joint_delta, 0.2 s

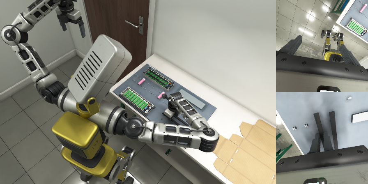R joints 106 76 -124 123 -97 72 -27, 339 -321 28, 1 0 -100, 96 -28 1, 11. L joints 163 44 -126 85 -44 115 -145, 344 282 448, 0 0 -100, 0 -100 0, 110. Torso joints 378. Base. Camera -281 -384 1076, 54 25 -80, 44 -90 2

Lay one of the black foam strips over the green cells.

R511504510505514517499496 L501501500501500500500500 B500500500
